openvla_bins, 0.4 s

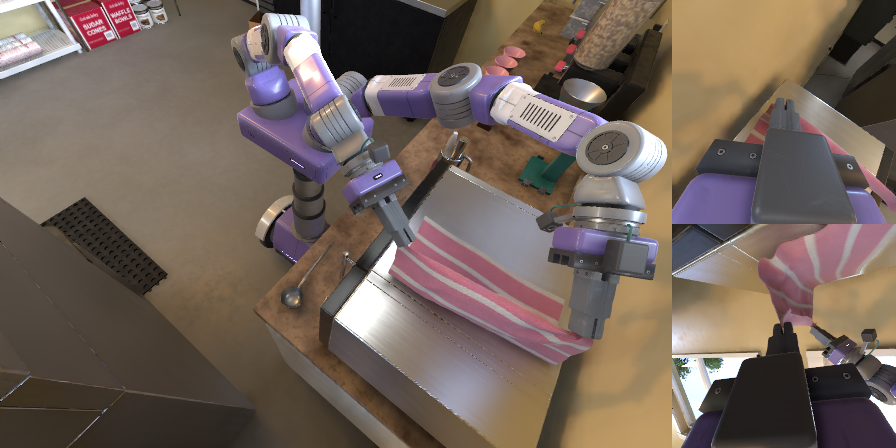R 113 23 501, 49 87 -4, 82 -45 35, 2. L 324 132 390, -16 99 5, -99 -16 4, 2. Camera 825, 6 -54 -84

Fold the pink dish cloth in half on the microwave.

144 121 150 144 115 128 13 148 121 161 143 139 139 8
